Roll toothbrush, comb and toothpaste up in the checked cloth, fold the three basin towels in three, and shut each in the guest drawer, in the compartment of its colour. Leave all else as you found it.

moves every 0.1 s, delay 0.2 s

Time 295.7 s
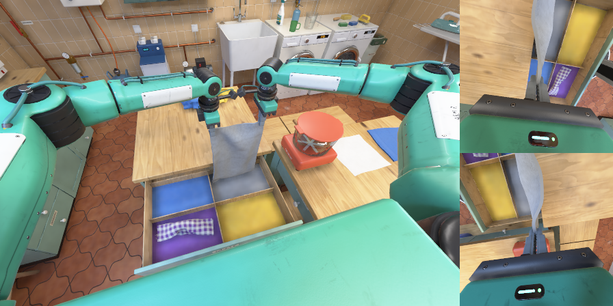C551 R534627389500600500473500596003e612557339 L484629375500600500527500404003e414556315

R503507487 L503507487e500502500
R503507487 L503508487e500502500
R503509486 L503508487
R503510487502500501500 L503509487502500500500
R503511487504500501500 L502511487504500501500
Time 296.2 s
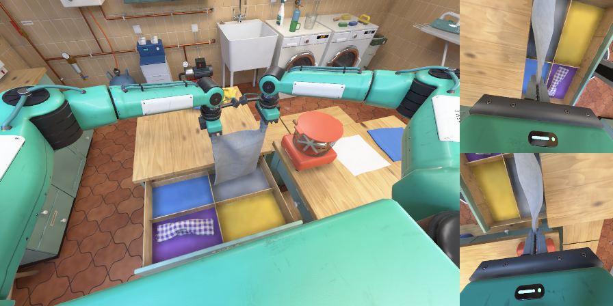C551 R536631383500600500473500596003e615559337 L486633369500600500527500404003e413557314

R503512487505500501500 L502512487505500501500
R502511489504500501500 L502511488504501501500
R502509491504500501500 L502509490504501501500
R501504494 L501505494
L499501497501500500500
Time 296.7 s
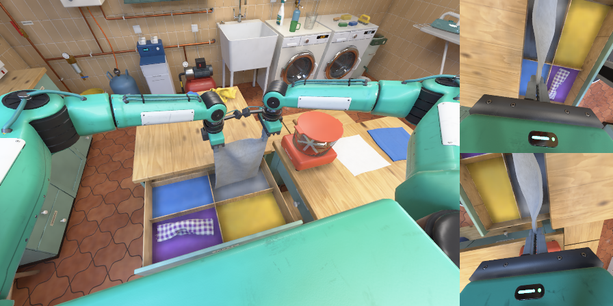C551 R538638377498600506473494596003e620562334 L488639363499600506527506404003e411559314

R499499499 L499499499
hold
hold
hold
hold
